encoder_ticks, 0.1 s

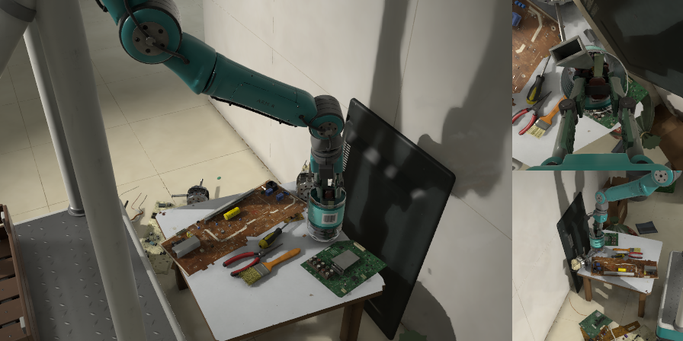R joints 19 18 45 9 -54 -78, 834 -146 144, 20 7 -98, 81 -58 12, 29. Camera 231 -943 953, 36 71 -61, 89 -45 0
2259,2257,2558,2154,1435,1157,29

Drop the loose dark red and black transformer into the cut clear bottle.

2257,2275,2506,2157,1469,1152,0
